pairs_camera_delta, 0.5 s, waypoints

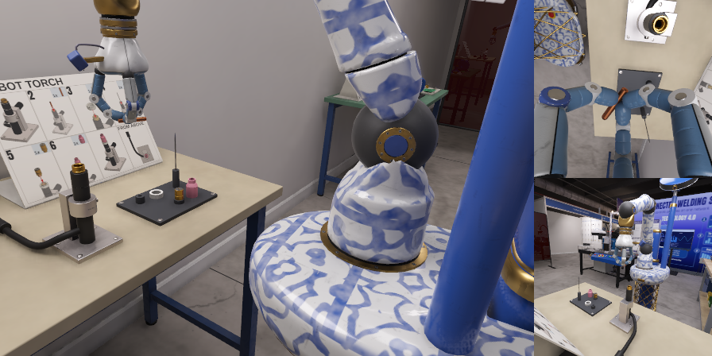R -262 -105 726, -7 92 39, -54 -36 76, 4, tips 0 -15 132, 7 4 132, -6 4 133. Camera 450, 7 -92 -38

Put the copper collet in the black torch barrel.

position x=-33 y=+3 z=-2 rotation rx=-10.4 ry=-5.4 rz=+11.5 grip=-4 thumb thumb_x=+0 thumb_y=+3 thumb_z=-1 index index_x=-4 index_y=-3 index_z=-3 middle middle_x=+4 middle_y=-3 middle_z=-3
